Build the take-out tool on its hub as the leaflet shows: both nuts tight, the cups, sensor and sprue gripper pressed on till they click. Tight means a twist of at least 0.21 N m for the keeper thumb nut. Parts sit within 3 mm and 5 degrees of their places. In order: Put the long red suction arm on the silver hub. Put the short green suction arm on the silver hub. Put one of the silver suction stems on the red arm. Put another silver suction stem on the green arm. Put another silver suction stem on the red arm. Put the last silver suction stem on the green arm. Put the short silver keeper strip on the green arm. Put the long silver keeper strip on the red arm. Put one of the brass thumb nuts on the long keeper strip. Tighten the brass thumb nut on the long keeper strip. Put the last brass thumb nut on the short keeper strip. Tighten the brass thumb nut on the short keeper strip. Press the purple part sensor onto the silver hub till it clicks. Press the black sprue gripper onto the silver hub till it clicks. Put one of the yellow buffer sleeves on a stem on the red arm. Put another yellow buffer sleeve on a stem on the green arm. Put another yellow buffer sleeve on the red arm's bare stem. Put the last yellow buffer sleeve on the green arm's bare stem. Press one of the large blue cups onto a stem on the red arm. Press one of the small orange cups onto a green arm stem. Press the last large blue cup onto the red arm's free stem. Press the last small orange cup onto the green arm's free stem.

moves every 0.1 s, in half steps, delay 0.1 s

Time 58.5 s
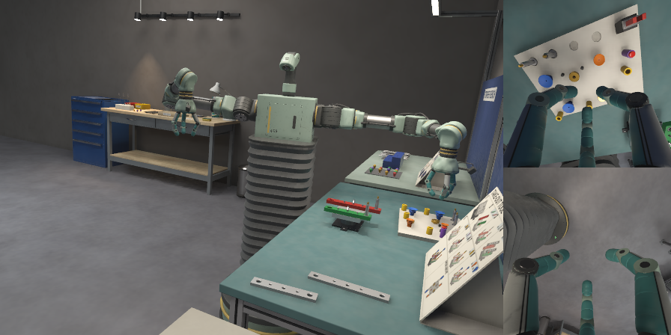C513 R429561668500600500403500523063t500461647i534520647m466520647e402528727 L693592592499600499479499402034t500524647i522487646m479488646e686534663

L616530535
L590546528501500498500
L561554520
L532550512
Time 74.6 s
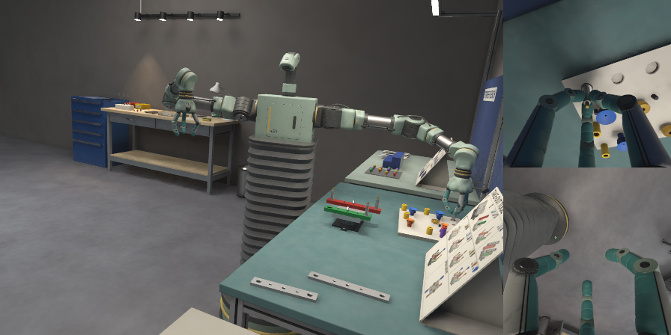C513 R429561668500600500403500523063t500461647i534520647m466520647e402528727 L721615613500600500479500402008t500512646i511494645m490494645e688536671

L491434496t500482490i478512485m522512485
L478414490t500484491i479512486m520512486e501494513
L451406477t500485492i481510488m518510488e501496507
L425408461t500486493i482510489m517510489
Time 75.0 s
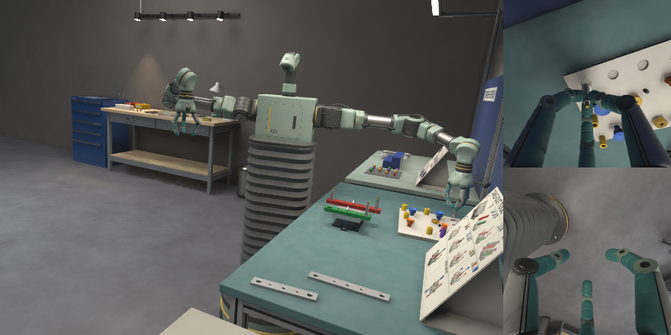C513 R429561668500600500403500523063t500461647i534520647m466520647e402528727 L720609612500600500479500402006t500511646i510494645m491495645e688535673

L399424447t500487493i483509489m517509489
L383438442t500488493i484509490m516509490
L371456440m515509490
L365468443t500489494i485508491m515508491
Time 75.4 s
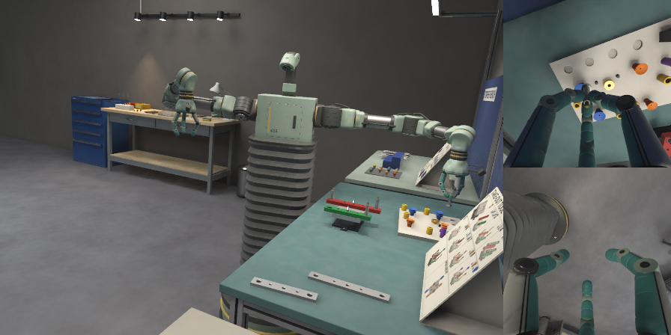C513 R429561668500600500403500523063t500461647i534520647m466520647e402528727 L707595605500600500479500402006t500511646i510494645m491495645e688534672

L362478446
L359484449
L357488453
L355492456
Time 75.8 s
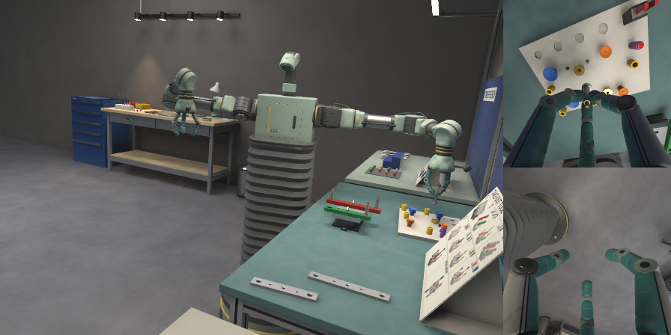C513 R429561668500600500403500523063t500461647i534520647m466520647e402528727 L686591596500600500479500402007t500511646i510494645m491495645e686533666

L354496460
L354498465499500502500
L352498468
L353498473
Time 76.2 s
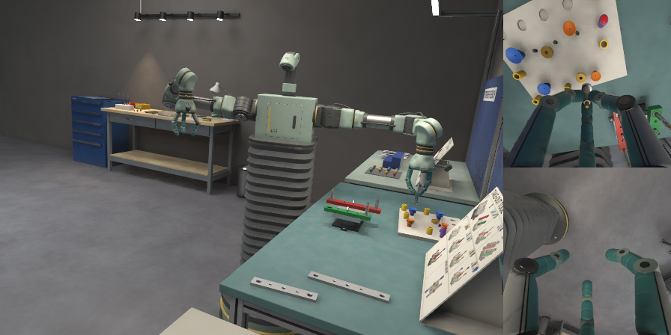C513 R429561668500600500403500523063t500461647i534520647m466520647e402528727 L664591589500600500479500402007t500511646i510494645m491495645e683533656

Re499500497 L350496478e459492419
L350496483
L349496486
L349496491
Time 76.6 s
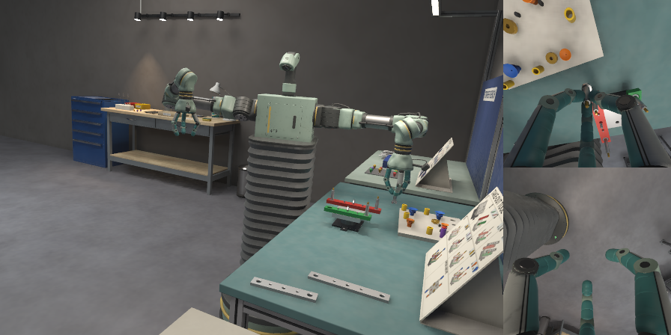C513 R429561668500600500403500523063t500461647i534520647m466520647e402528727 L641591584500600500479500402007t500511646i510494645m491495645e678532644

L349498495
L350498500
L350498504
L351498507
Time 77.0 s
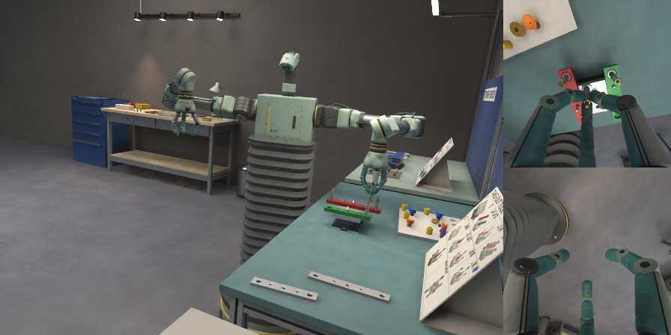C513 R429561668500600500403500523063t500461647i534520647m466520647e402528727 L618591583500600500479500402007t500511646i510494645m491495645e669532631

L355498511
L365500513
L386510516
L413522514
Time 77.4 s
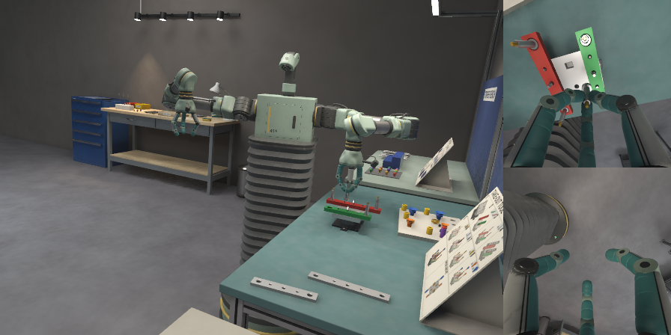C513 R428561668500600500403500523063t500461647i534520647m466520647e402528727 L595591584500600500479500402007t500511646i510494645m491495645e656533618

L445530511
L473530506
L492522503
L499512502499500502500
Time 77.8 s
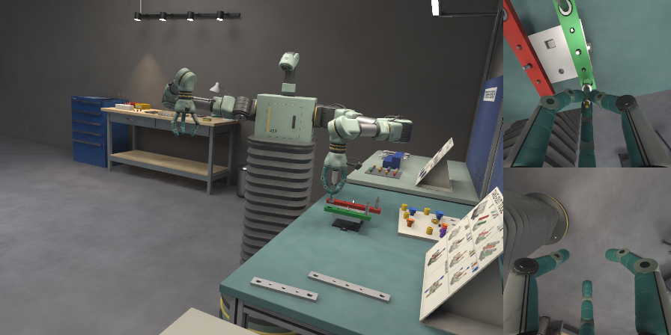C513 R428561668500600500403500523063t500461647i534520647m466520647e402528728 L584595585500600500479500402007t500511646i510494645m491495645e648536612

L501506503
hold
hold
hold
